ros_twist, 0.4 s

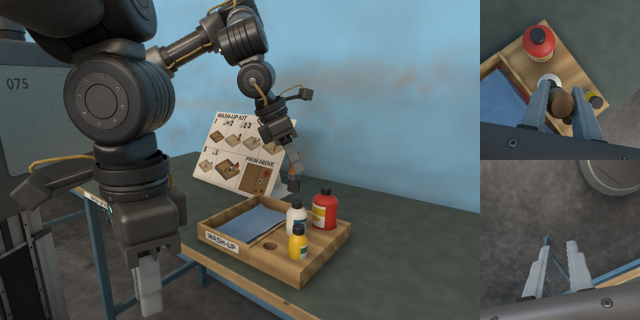R 418 -199 178, 0 0 -100, -71 71 0, 18. L 551 207 213, 42 11 -90, 24 -97 0, 25. Base. Camera 584 -431 401, -24 93 -27, 97 25 -2

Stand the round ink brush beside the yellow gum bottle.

right_twist: {linear: {x: 0.000, y: 0.000, z: 0.000}, angular: {x: 0.00, y: 0.00, z: 0.00}}
right_gripper: {position: 0.018}
left_twist: {linear: {x: -0.082, y: -0.114, z: -0.083}, angular: {x: 0.00, y: 0.00, z: 0.00}}
left_gripper: {position: 0.020}
cmd_vel: {linear: {x: 0.000, y: 0.000}, angular: {z: 0.000}}
